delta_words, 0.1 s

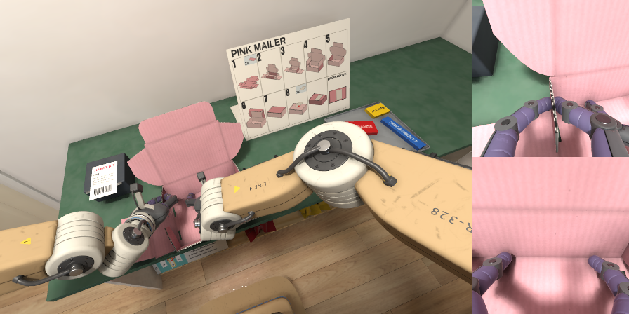R -127 593 287, -25 71 66, 94 0 35, 96, tips 0 -56 145, 0 56 146. L -248 551 245, -8 70 71, 98 -9 20, 0, tips 0 9 145, 0 -4 145. Base. Camera 610, -6 83 56, 100 7 0

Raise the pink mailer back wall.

R right 1 down 6 near 1 tipnear 1 tipright 1 close 15t500504502i500493501 L right 2 down 3 near 4 tipnear 1 ccw 3t500476486i500537473
